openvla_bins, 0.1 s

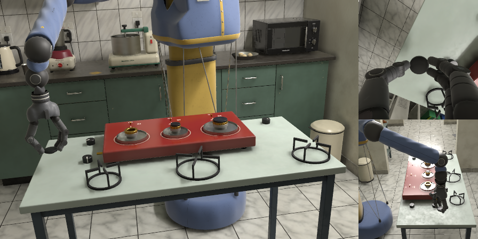R -480 101 1348, 4 94 34, 81 -23 54, 41, tips 0 -32 176, 15 32 178, -15 32 178. Base. Camera 632, -5 -94 -34

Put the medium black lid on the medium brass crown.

131 117 126 128 128 128 44 128 128 128 128 128 128 128 128 128 128 128 128
